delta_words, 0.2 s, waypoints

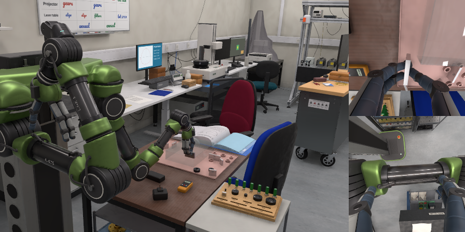R -343 325 883, 0 100 0, 88 0 -48, 126, tips 0 -75 146, 12 74 147, -12 74 147. L 109 732 1697, 14 99 -1, 51 -6 86, 3, tips 0 10 144, 12 -10 146, -12 -10 146. Base. Camera 1586, 1 29 96, 100 -3 0

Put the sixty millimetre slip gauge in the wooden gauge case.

R left 1 near 1 tipaway 0 L right 67 up 19 near 28 tipnear 3 ccw 1 close 3t500482491i500517492m500516492 B500500500
